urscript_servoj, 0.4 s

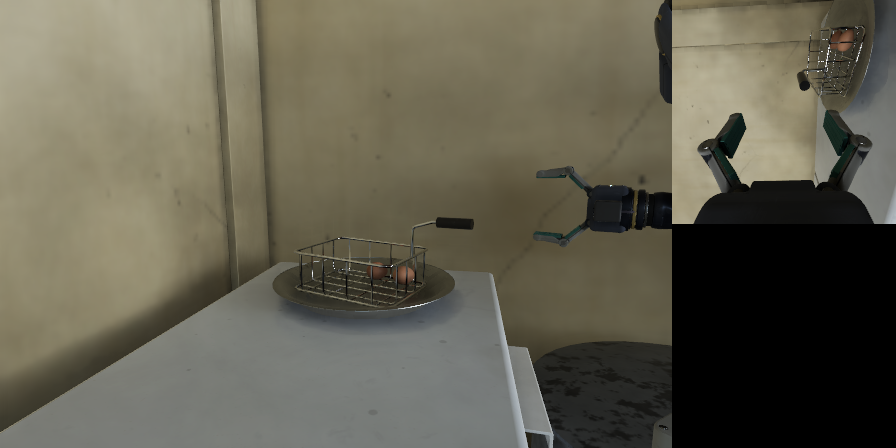R joints 44 50 -19 99 102 99 -57, 543 -267 224, 88 47 0, 0 0 -100, 96. Camera 44 398 326, 87 -46 -16, -47 -88 -3
servoj([0.7748, 0.8809, -0.3285, 1.7348, 1.7821, 1.7366, -0.9864])
rq_move(1)

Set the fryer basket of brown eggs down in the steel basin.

servoj([0.7822, 0.8702, -0.3275, 1.7365, 1.7723, 1.7391, -0.9789])
